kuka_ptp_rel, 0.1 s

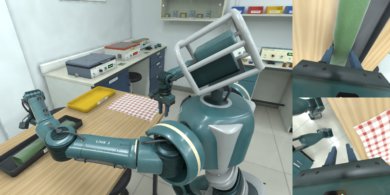R joints 111 40 -98 126 -74 85 -5, 333 -116 66, 0 0 -100, 100 -1 0, 30. L joints 93 41 -84 48 86 -94 -63, 610 400 56, 7 0 -100, 94 35 6, 48. Torso joints 253. Base. Camera -151 525 578, 62 -64 -46, -72 -69 0

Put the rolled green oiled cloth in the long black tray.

R: PTP_REL {A1 0.04, A2 -0.04, A3 0.03, A4 0.05, A5 0.02, A6 0.01, A7 0.09}
L: PTP_REL {A1 -0.62, A2 -1.68, A3 0.02, A4 -3.48, A5 -0.42, A6 1.18, A7 -1.85}
L: GRIP(38.6)
